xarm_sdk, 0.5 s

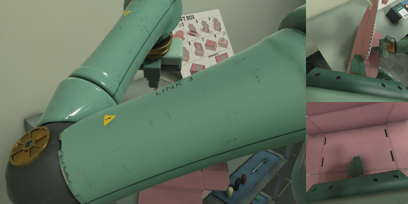R 442 -10 840, 44 48 -76, 74 -67 1, 0. L 448 136 1054, 39 -40 -83, -73 -69 -1, 0. Base. Camera 42 533 1290, 64 -62 -45, -70 -72 1
right.set_servo_cartesian([442.1, -9.7, 839.9, 179.5, -40.8, 47.9])
right.set_gripper_position(0)
left.set_servo_cartesian([447.5, 136.1, 1053.7, -179.0, -34.1, -47.2])
left.set_gripper_position(0)
base.move(0.0, 0.0, 0.0)

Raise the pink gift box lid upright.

right.set_servo_cartesian([440.2, -9.3, 834.0, 180.1, -40.1, 47.8])
left.set_servo_cartesian([440.3, 126.1, 1052.6, -179.7, -33.5, -46.8])
base.move(0.2, 0.1, 0.0)
